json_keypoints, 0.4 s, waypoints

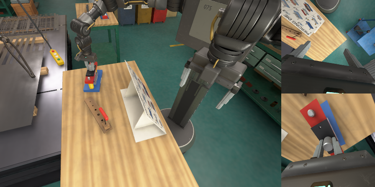R 474 -592 981, 0 0 -100, 52 -86 0, 28. L 510 132 1336, 0 0 -100, 0 100 0, 110. Base. Camera 844 169 1635, -52 -40 -76, -67 74 6
{"right": {"points": [474.2, -592.2, 1101.4, 462.0, -571.7, 981.4, 486.5, -612.4, 981.3]}, "left": {"points": [510.5, 132.4, 1455.7, 509.7, 197.2, 1335.6, 510.1, 67.2, 1335.8]}, "base": [0.0, 0.0, 0.000]}

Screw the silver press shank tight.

{"right": {"points": [474.2, -592.2, 1100.0, 475.4, -571.4, 980.1, 473.2, -612.7, 980.0]}, "left": {"points": [511.0, 131.8, 1455.5, 510.2, 196.7, 1335.5, 510.6, 66.7, 1335.6]}}
